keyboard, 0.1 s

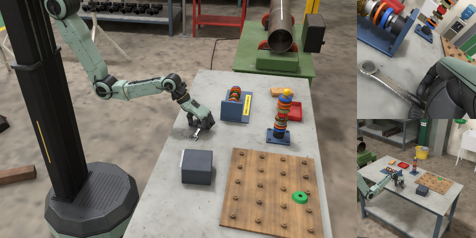R 86 907 1250, 4 100 -1, 90 -4 -42, 12, tips 22 34 129, 23 78 130, 8 53 90, -13 48 80. Base. Camera 894, -1 56 83, 100 2 0

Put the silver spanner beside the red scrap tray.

> x4 index 0 -2 0
